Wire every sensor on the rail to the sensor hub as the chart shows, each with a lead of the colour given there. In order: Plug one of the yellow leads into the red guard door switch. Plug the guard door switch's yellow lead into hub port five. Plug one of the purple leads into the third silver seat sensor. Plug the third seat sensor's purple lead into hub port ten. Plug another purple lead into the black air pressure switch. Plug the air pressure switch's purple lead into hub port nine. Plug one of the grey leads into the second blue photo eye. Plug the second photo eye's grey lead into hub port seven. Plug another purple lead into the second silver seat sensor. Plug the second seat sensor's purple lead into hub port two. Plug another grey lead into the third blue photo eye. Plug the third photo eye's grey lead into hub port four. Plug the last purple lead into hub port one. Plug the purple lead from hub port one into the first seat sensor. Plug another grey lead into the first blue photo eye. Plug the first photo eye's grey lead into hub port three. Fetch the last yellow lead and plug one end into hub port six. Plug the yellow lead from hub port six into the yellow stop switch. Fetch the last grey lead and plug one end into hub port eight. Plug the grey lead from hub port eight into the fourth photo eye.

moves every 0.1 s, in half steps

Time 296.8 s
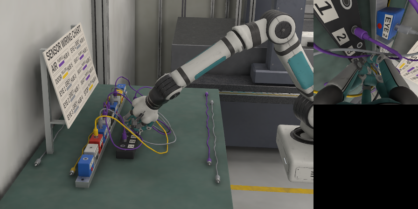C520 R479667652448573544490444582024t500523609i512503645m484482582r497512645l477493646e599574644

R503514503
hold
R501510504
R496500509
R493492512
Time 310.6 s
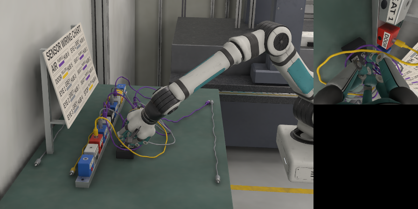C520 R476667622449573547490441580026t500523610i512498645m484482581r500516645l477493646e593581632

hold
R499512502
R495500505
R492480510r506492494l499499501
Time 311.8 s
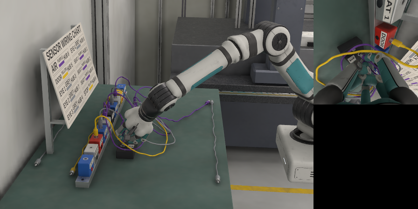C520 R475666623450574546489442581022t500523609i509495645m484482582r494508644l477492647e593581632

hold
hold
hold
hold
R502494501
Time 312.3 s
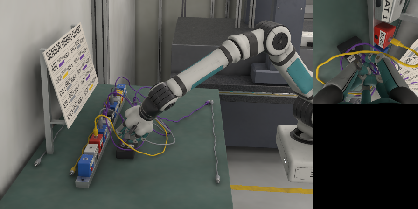C520 R475665623450573546489442581022t500523610i509497644m484482582r496510644l477492647e593581632

R503488503
R503486503
R502486501i494504496r506495495
R502484501i493505495r508495495
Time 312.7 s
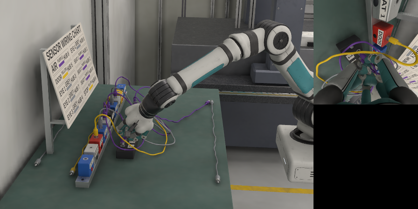C520 R475663623450574546489442581021t500523609i507499643m484482582r498508643l477492647e594580633

R502484501i492505494r507494494
R502488501
hold
hold
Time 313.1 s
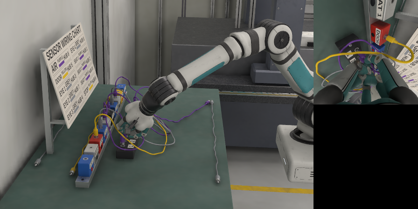C520 R475661623450574546489442581021t500523610i506499642m484482582r499508642l477492647e594580633

hold
Ri507496504r493504504
hold
Rr494503504
hold
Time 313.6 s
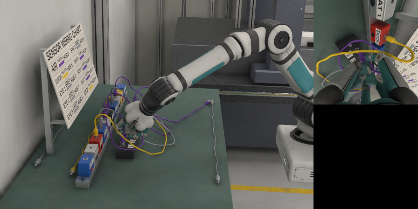C520 R475661623450574546489442581024t500523609i512496646m484482582r493511646l477492647e594580633

hold
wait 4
R501502504494500499500
R498508507490500500500
R498510507487500499500
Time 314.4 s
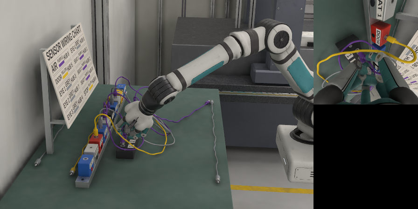C520 R475662624450575543489445583025t500523610i513495646m484482581r492511647l477492647e594580634

R499510504487500499500
R499504504492500500500
hold
hold
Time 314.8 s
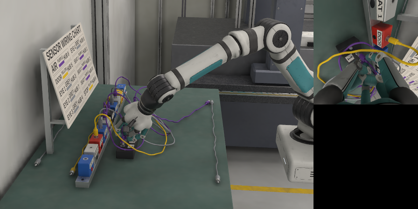C520 R474664624451578539489450586025t500523610i513495646m484482582r492511647l477492647e594580635

hold
R500498502500500498500
R500498502501500496500
hold
hold
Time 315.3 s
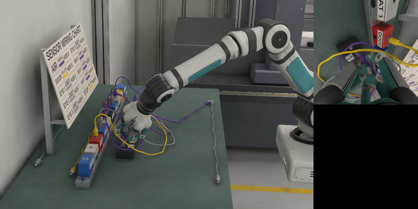C520 R474664624452579539488450586025t500523610i513495646m484482581r492511647l477492647e593580635

hold
hold
Ri487505492r508488492
hold
Ri487505491r508489491
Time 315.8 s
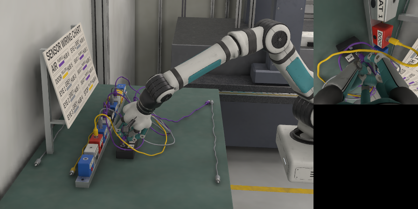C520 R474664624452579539488450586022t500523610i508496644m484482582r493507645l477492647e593580635

Ri488506491r510490491
hold
hold
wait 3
R504498501
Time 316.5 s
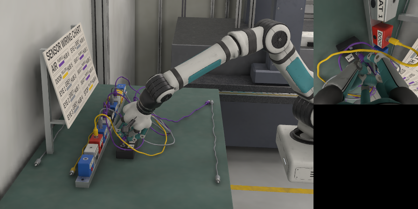C520 R474664624452579539488450586021t500523609i507496643m484482582r493506644l477492647e593580635

R506500501
R506502501
R504506501
R504510501
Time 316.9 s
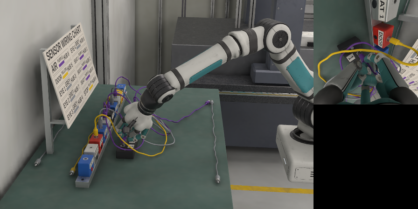C520 R474664623452579539488450586021t500523610i507496643m484482582r494506644l477492647e594580635

R504512501
R504516501
R504518501
R508520500
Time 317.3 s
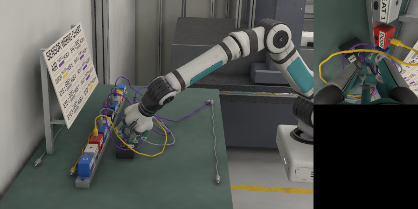C520 R475665623452578539488450586022t500523609i509498643m484482582r495508644l477492647e594580634

R510522500i486503491r508488491
R507520502r507487491
R503520503r506486491
R499522506
R498522509
